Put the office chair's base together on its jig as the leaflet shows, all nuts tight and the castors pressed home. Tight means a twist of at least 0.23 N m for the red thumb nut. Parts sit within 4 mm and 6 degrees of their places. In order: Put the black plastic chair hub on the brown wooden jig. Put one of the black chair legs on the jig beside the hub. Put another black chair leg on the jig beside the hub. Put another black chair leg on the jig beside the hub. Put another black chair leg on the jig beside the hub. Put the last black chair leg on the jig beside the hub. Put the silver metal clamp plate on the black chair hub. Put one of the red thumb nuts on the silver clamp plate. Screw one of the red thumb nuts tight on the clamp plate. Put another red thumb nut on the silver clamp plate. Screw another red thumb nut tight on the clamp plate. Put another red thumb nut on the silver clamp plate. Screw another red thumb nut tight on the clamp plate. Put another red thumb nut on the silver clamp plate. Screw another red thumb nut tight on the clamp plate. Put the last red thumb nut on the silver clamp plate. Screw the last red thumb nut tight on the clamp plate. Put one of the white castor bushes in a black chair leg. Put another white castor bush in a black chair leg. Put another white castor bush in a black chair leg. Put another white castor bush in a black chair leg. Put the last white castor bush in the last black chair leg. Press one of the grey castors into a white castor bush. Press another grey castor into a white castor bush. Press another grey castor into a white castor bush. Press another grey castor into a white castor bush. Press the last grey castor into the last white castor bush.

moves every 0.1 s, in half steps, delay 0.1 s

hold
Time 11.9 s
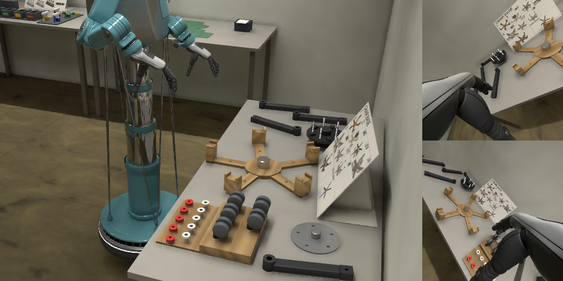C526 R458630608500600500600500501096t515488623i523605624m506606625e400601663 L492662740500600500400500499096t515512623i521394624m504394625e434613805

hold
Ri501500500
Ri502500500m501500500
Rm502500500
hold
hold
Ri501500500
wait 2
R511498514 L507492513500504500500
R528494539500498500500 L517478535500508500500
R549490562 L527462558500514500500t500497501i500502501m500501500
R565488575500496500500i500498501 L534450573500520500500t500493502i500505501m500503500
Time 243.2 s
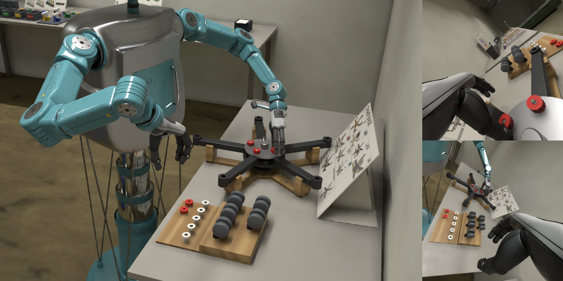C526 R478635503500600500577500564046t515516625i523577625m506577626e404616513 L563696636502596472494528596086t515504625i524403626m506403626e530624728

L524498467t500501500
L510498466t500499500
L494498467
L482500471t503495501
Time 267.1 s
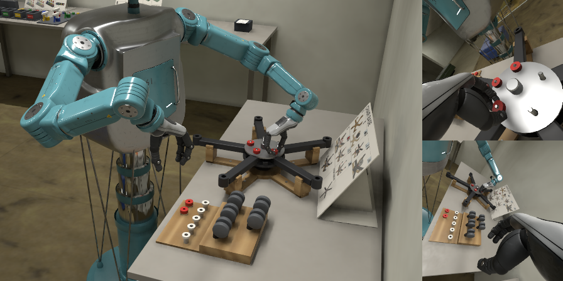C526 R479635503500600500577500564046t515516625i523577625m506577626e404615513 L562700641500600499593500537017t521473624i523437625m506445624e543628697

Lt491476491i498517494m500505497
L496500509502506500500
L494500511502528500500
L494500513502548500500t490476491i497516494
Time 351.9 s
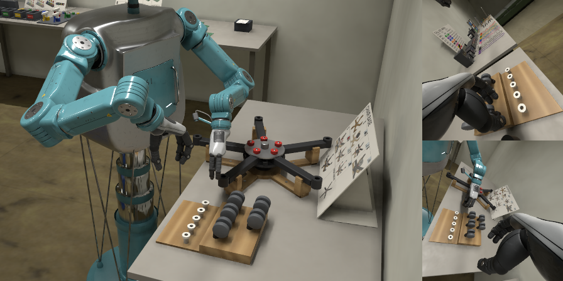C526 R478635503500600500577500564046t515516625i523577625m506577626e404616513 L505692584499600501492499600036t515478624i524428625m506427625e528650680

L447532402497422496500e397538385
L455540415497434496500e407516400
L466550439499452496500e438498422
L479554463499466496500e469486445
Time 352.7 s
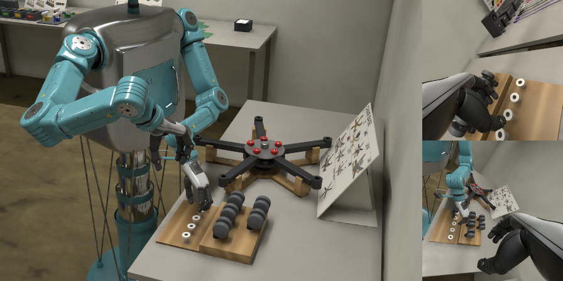C526 R478635503500600500577500564046t515516625i523577625m506577626e404616513 L493706561500600500433500574036t515478624i524428625m506428625e504657648

hold
hold
L500518502e507496497
L498536502502500502500e511492494
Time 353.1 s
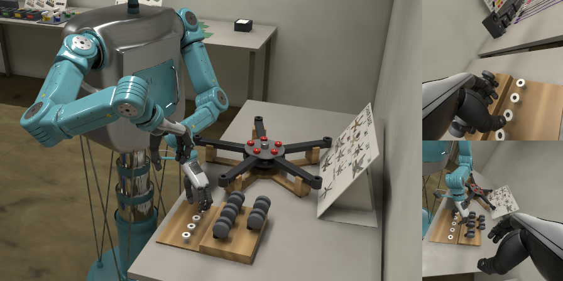C526 R478635503500600500577500564046t515516625i523577625m506577626e404616513 L493706561500600499433501574036t515478624i524428625m506428625e503657649

L501544504e511490492
L498542502e507490493
L500536502e501496496
L498530502
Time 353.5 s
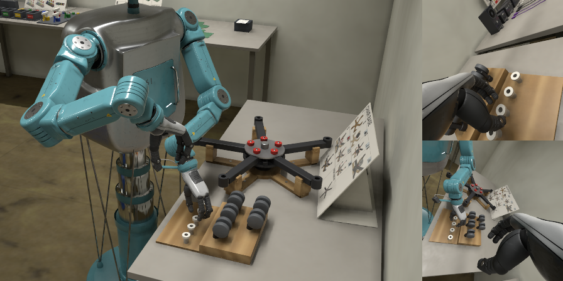C526 R478635503500600500577500564046t515516625i523577625m506577626e404616513 L493715562500600500433500574036t515478624i524428625m506428625e505655647

hold
L500506500
L500500500
Lt500496500i500504500m500504500
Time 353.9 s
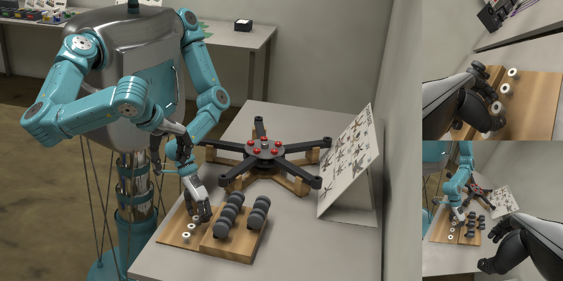C526 R478635503500600500577500564046t515516625i523577625m506577626e404616513 L493718562500600500433500574036t515478624i524428625m506428625e505655647

hold
Li500504500m500504500
Lt500497500i500504500m500504500
Lt500497500i500504500m500504500
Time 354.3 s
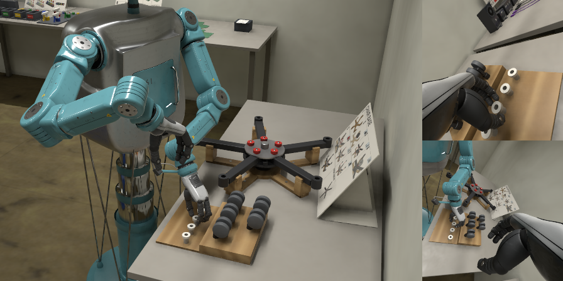C526 R478635503500600500577500564046t515516625i523577625m506577626e404616513 L493718562500600500433500574028t515475624i524432625m506432625e505655647

Lt500497500i500504500m500504500
Lt500497500i500505500m500504500
Lt500497500i500505500m500504500
Lt500496500i499505500m500504500
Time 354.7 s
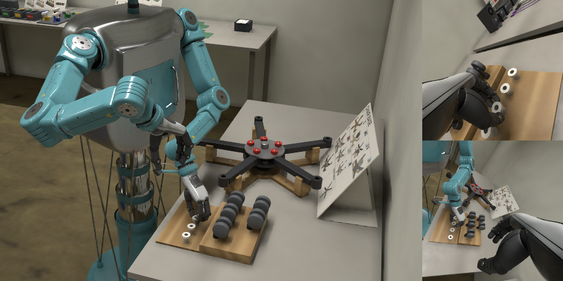C526 R478635503500600500577500564046t515516625i523577625m506577626e404616513 L493718562500600500433500574020t515472624i524437625m506437625e505655647

Lt500498500i499501500m501500500
Lt500494498i499502499m500501499
Lt501491497i499503498m500503498
hold
Lt501492498i499506498m500505498
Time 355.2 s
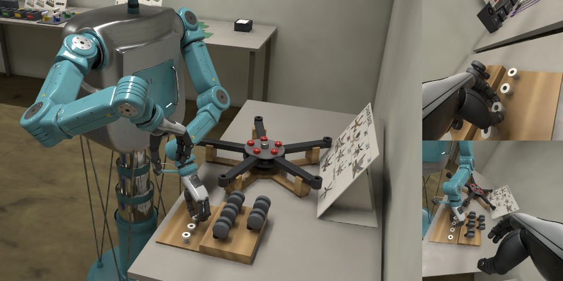C526 R478635503500600500577500564046t515516625i523577625m506577626e404616513 L493718562500600500433500574018t515470624i524437625m506437625e505655647

Li499506499
hold
Lt500492498m500505499
L500484500
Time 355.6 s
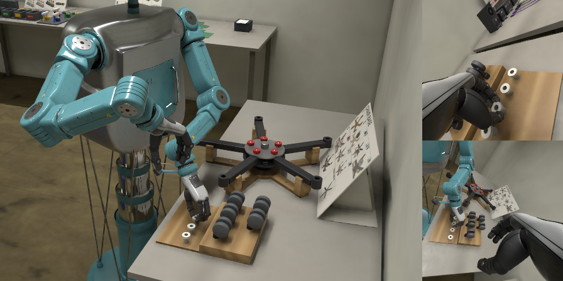C526 R478635503500600500577500564046t515516625i523577625m506577626e404616513 L493718562500600500433500574017t515470624i524438625m506437625e505655647

L502456502
L516430507500500498500
L540416517497500496500e552480518
L568414528e569474532
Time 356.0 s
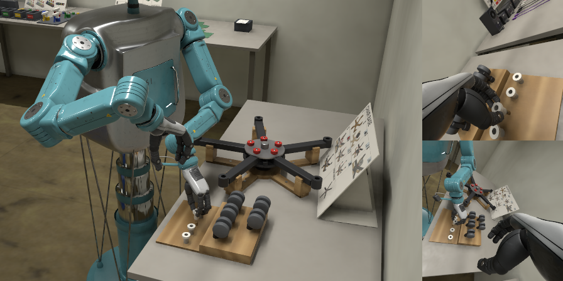C526 R478635503500600500577500564046t515516625i523577625m506577626e404616513 L494710563500600500433500574017t515470624i524438626m506438625e508654648

L591422540497500496500e577470548
L609434546495500497500e577470563
L619446548495500495500e573468572
L624460550497500494500e563466575
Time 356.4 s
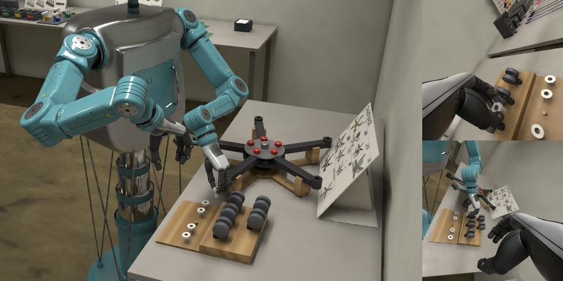C526 R478635503500600500577500564046t515516625i523577625m506577626e404616513 L512693570503600496433505574017t515470624i524438626m506438625e523648658

L624470550495500495500e554464577
L626478549495500495500
L627482549495500495500
L629486548495500495500
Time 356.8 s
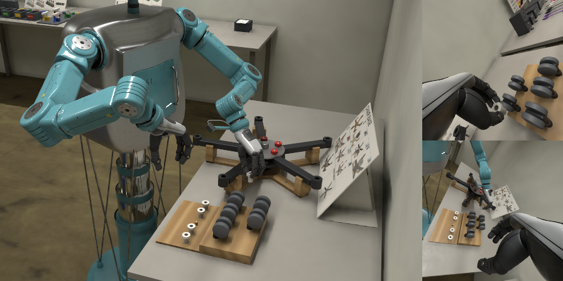C526 R478635503500600500577500564046t515516625i523577625m506577626e404616513 L538686580507600493433510574017t515470624i524438626m506438625e535641674

L628494551495500495500
L624502552495500495500e521468555
L622506552495500495500e517468546
L615510549495500495500
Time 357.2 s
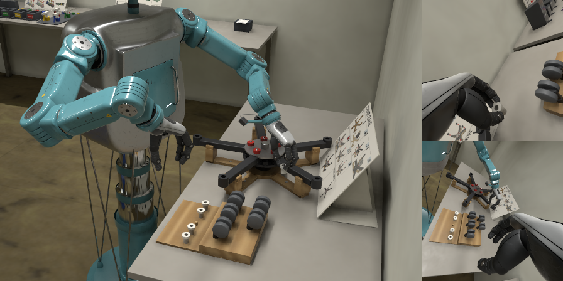C526 R478635503500600500577500564046t515516625i523577625m506577626e404616513 L566685591510599489434515574017t515470624i524438626m506438625e540635687

L608516542495498497500
L588526532495498497500
L561540523497500496500
L534538516
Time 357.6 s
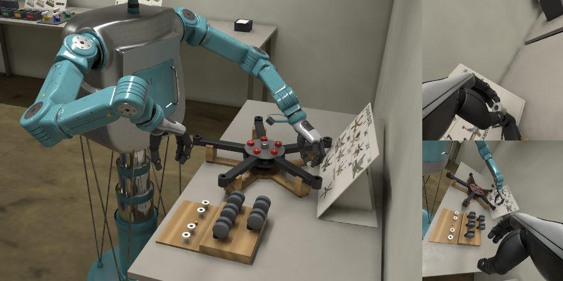C526 R478635503500600500577500564046t515516625i523577625m506577626e404616513 L588688599513598486434519573017t515470624i524438626m506438625e542631691

L514520508
hold
hold
hold
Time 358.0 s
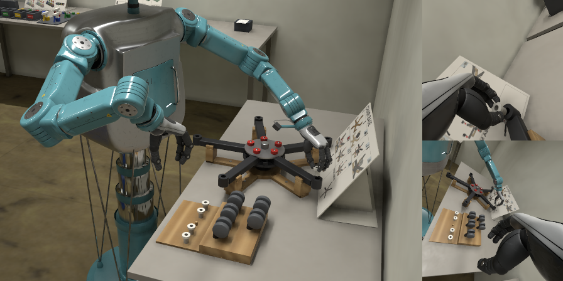C526 R478635503500600500577500564046t515516625i523577625m506577626e404616513 L593693602514598486434520573017t515470624i524438626m506438625e542632691

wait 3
L499506494498500498500
L498510490497500494500t502492499m500505498
L498510492497500496500
L499506496
